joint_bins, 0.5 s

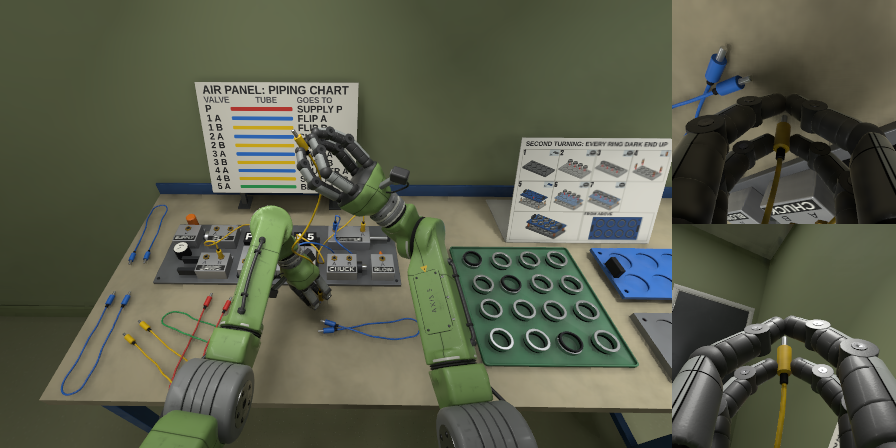R joints -6 -15 72 49 145 -72 5, 561 37 460, 24 75 62, 88 -44 19, 0, tips 18 -5 147, 18 6 148, -18 12 147, -18 -13 147. L joints -8 7 48 48 66 -130 -74, 544 51 38, -7 -31 -95, 68 68 -27, 0, tips 18 7 146, 18 -6 146, -18 -13 147, -18 10 147. Torso joints 773. Base. Head 0 46. Camera 114 0 741, 70 0 -72, 0 -100 0

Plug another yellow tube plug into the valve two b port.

142 120 141 135 74 120 135 0 128 128 128 128 128 128 128 128 128 128 128 128 131 127 136 127 136 117 135 0 128 128 128 128 128 128 128 128 128 128 128 128 131 128 128 128 128 128
